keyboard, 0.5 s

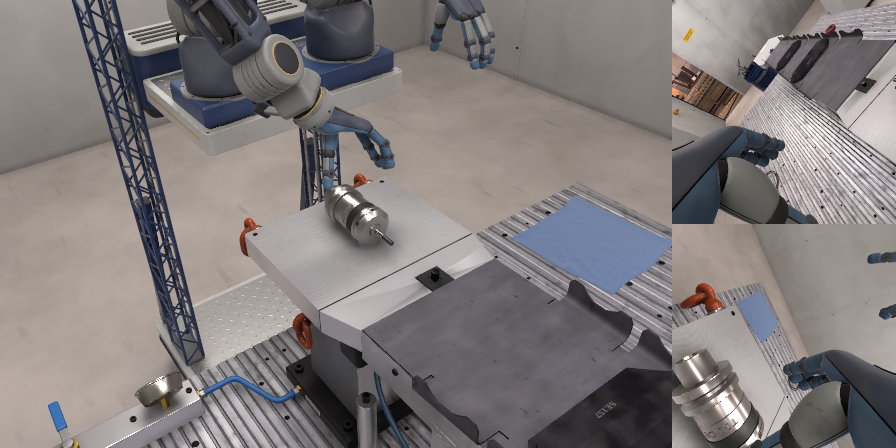R 4 491 828, 16 96 -22, 83 -1 56, 81, tips 13 -10 103, 18 89 104, 4 89 105, -10 90 102. L 173 364 973, 0 100 0, -56 0 83, 81, tips 13 10 103, 18 -89 104, 3 -89 105, -11 -90 102. Camera 1558, -3 58 82, 100 5 0

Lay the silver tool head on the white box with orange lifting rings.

R> r9
